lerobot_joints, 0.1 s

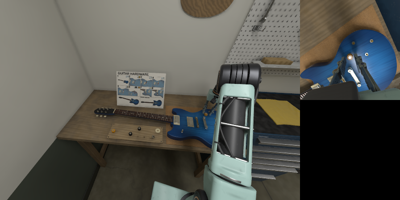R joints 1 51 -18 73 17 59 -13, 628 -122 88, 0 0 -100, -15 -99 0, 32. Torso joints 424. Base. Head 15 42. Camera 1 157 687, 72 19 -67, 26 -97 0
{"j1.pos": 1.2, "j2.pos": 50.7, "j3.pos": -18.0, "j4.pos": 72.9, "j5.pos": 16.5, "j6.pos": 58.6, "j7.pos": -12.6, "grip.pos": 23, "t1.pos": 424.3, "forward.pos": 0.0, "left.pos": 0.0, "turn_left.pos": 0.0, "pan.pos": 15.0, "tilt.pos": 42.0}

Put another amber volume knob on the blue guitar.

{"j1.pos": 1.3, "j2.pos": 50.2, "j3.pos": -18.1, "j4.pos": 72.4, "j5.pos": 16.3, "j6.pos": 59.7, "j7.pos": -12.5, "grip.pos": 23, "t1.pos": 424.3, "forward.pos": -0.2, "left.pos": -0.1, "turn_left.pos": 0.0, "pan.pos": 15.0, "tilt.pos": 42.0}
